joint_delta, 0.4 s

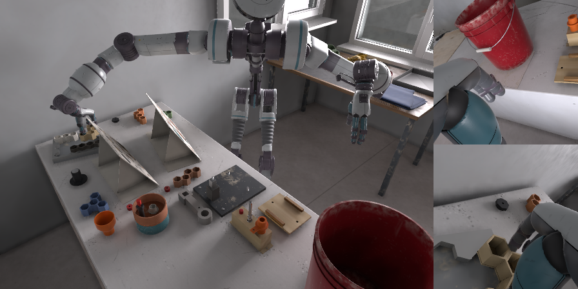R joints 56 89 -58 62 95 -99 165, 316 -915 101, 0 1 -100, -97 25 0, 42, tips 22 16 153, 22 101 155, 9 55 78. L joints 9 61 36 139 62 -88 28, 490 437 317, 0 0 -100, -100 0 0, 119, tips 21 14 152, 30 -130 154, 6 -130 154. Torso joints 435. Base. Camera 1628 53 1028, -80 -14 -59, -16 99 -2

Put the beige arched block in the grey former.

R497491500485502506489485t502527496i503473496m500500500 L500500500500500500500500 B500500500
